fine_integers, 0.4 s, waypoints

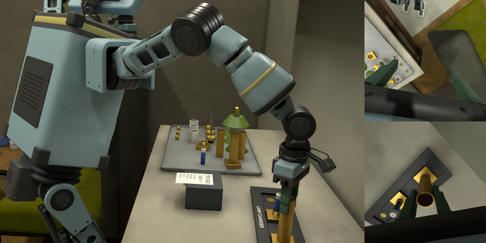R 200 -752 950, 0 -1 -100, -97 -22 0, 32. L 353 249 1213, 0 0 -100, 0 100 0, 110. Base. Camera -516 -1195 1382, 62 73 -28, 77 -64 4
20050,-75204,94952,24506,-19510,109,3179,35334,24894,121282,-1,31413,-1,11000,0,0,0

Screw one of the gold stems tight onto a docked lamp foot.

19956,-75180,94952,21196,-23052,90,2781,35354,24899,121253,-1,31413,0,11000,1,20,4
